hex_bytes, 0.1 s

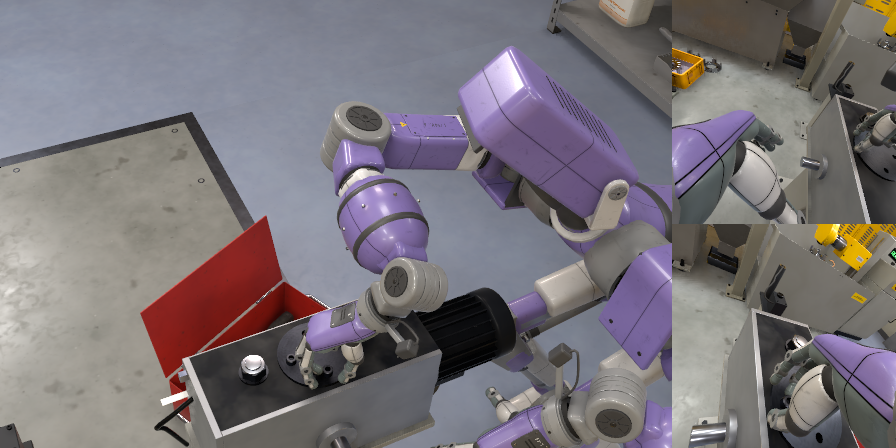R 37 1049 728, 1 100 -3, -99 1 10, 25, tips 16 28 124, 32 70 126, 6 66 125, -10 40 66. L 223 1015 626, -38 66 64, 68 -27 68, 96, tips 15 12 123, 21 -106 124, 4 -106 125, -13 -107 122. Camera 1690, 3 71 70, 100 -4 0

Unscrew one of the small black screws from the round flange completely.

7F67F67FF7EB7F7A6BCF77FF7AD81A81282380A80082680E8007F381A800800800800800800000800800800800800800800800800800800800
